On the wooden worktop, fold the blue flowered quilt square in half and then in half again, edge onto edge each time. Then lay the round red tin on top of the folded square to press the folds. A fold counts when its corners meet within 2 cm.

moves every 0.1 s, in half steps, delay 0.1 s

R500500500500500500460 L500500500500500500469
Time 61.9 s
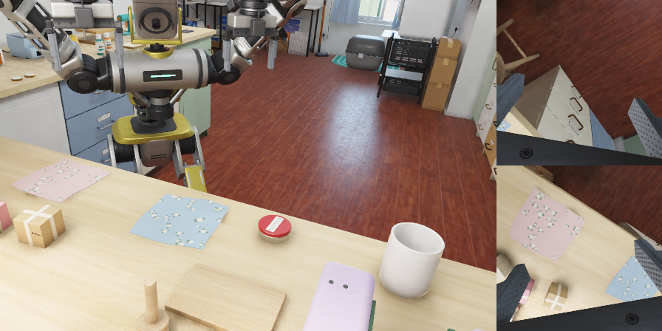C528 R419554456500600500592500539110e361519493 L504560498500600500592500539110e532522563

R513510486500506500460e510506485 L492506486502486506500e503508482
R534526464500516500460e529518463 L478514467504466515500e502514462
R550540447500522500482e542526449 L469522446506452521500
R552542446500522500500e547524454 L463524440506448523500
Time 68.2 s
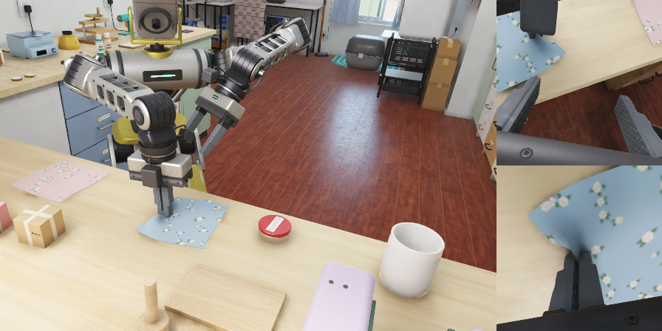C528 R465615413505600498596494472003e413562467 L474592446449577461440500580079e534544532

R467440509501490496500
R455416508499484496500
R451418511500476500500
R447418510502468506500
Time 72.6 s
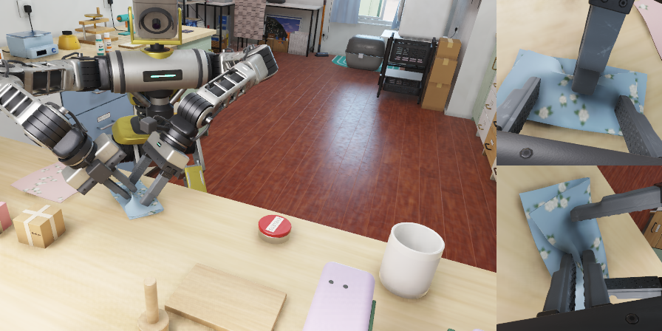C528 R442610425550580533567440544009e367566461 L446613427446576464445500583081e510558509

R433460454500514516500e504470505 L499508502503500497509
R426464450506528523503e509470504 L498510501511500487500
R424474450514540527500 L498510501516502475500
R433482454517544524500 L498510501519502470500
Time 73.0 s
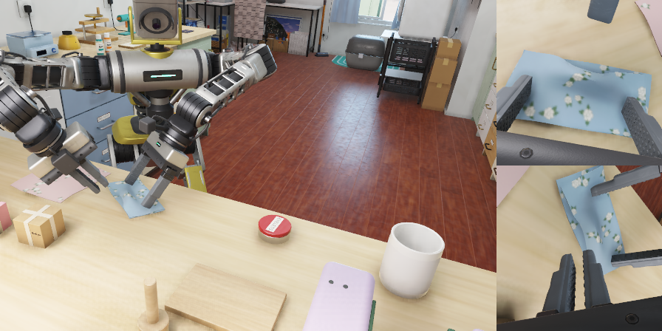C528 R428602416544585529580448531012e368560462 L446613427451581467445500583095e505557508

R449490464517540518500 L498510501519500472500
R472498481511524509500 L498510501517500472500
R490502492 L498510501516500475500e436524485
L498510501513500480500e442530487
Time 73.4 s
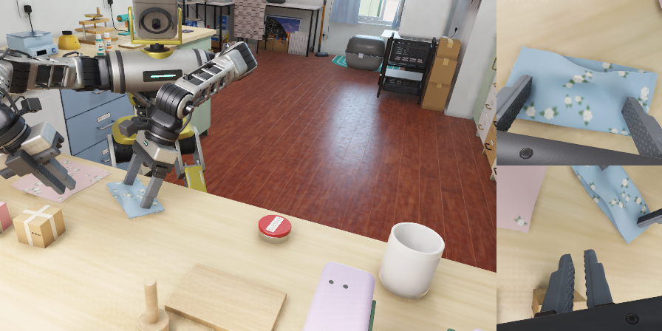C528 R419600410542587527589455506012e371560462 L446613427468592478445501584095e491559505

R500500500500500500500 L499510502510500485500e454524492
L499508502
hold
L500508500501500498500
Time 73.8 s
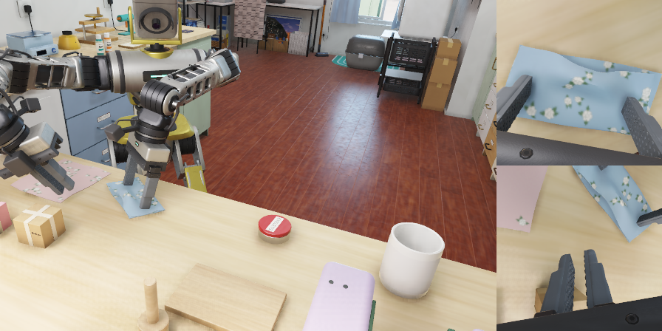C528 R419600410542587527589455506012e371560462 L446614427475595483445500583095e485562504

hold
hold
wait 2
R501502498
hold
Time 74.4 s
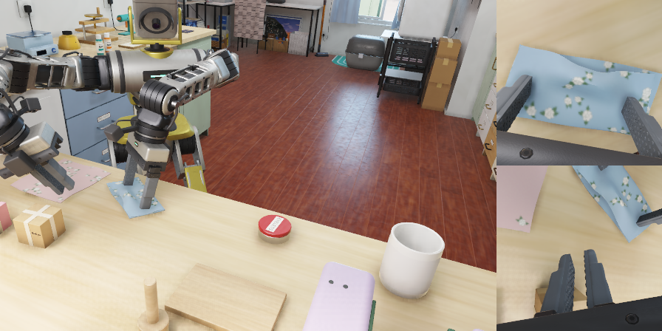C528 R419600410542587527589455506012e371560462 L446614427476596484445500583095e485562504

R501502498
hold
hold
L498506501505500503500
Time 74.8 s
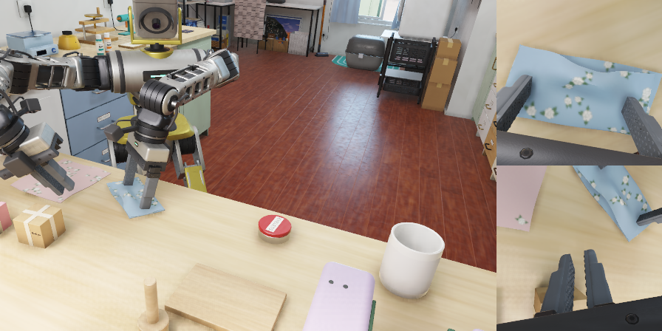C528 R419600409542587527589455506012e371560462 L446614427476596484445500583095e485562504

L498504501507500504500
L499506502507500502500
L499506502504500501510
L497508505
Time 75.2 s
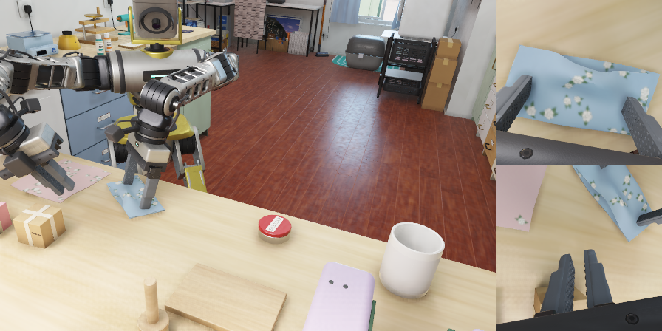C528 R419600409542587527589455506012e371560462 L446613427474596486445497583095e482564503

L496508507
L496508507499502498500
L496510507497502497500
L497508505498500499500
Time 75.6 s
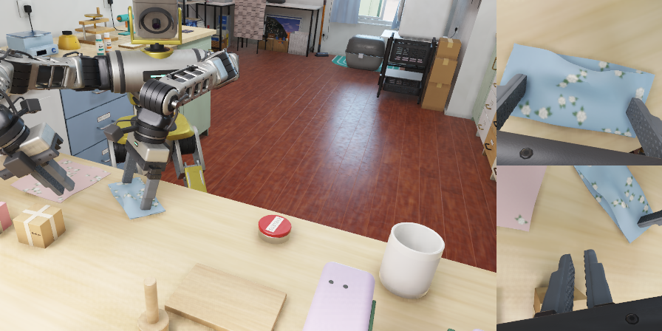C528 R419600409542587527589455506012e371560462 L445613428476596484445500584105e485562504

hold
hold
R499500502507508502528 L497510503502500501496
R497500505516514504500 L497510503502500501490
